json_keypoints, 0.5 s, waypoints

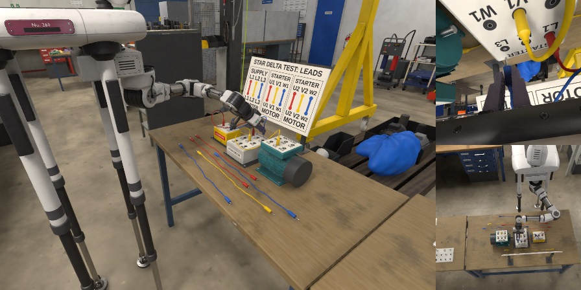R 727 -214 139, 67 -10 -74, 13 99 -1, 12. Base. Camera -18 -957 610, 49 74 -47, 83 -55 -1
{"arm": {"points": [646.9, -202.5, 227.5, 724.9, -229.7, 139.1, 729.1, -198.2, 138.8]}, "base": [0.0, 0.0, 0.000]}

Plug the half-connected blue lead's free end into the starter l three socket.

{"arm": {"points": [648.5, -201.6, 221.9, 727.3, -222.9, 133.4, 729.9, -203.1, 133.2]}}
